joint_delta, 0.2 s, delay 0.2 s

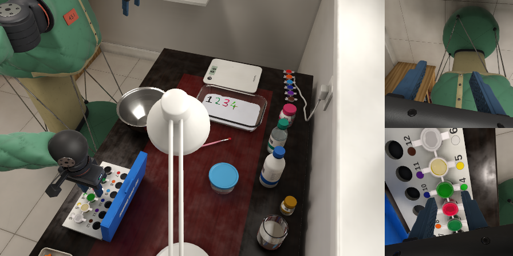R joints 83 104 -88 124 -92 85 -64, 462 -642 39, 0 0 -100, -99 11 0, 37. L joints 119 34 -95 139 131 -86 84, 366 52 233, -26 16 -95, -28 -95 -8, 66. Torso joints 486. Camera 839 -979 804, -14 63 -76, 98 21 -1

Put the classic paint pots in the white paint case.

R516506570545546567597500 L500500500500500500499500
